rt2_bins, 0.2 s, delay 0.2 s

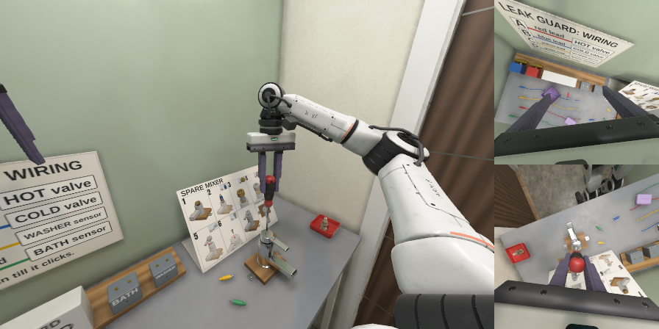R 406 -434 319, -4 2 -100, 52 85 0, 31. L 568 63 459, 31 -8 -95, 33 -93 18, 128. Base. Camera 136 -66 554, 66 -67 -33, -71 -70 0

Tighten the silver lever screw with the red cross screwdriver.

0 128 128 128 128 128 147 255 128 128 128 128 128 128 0 128 128 128
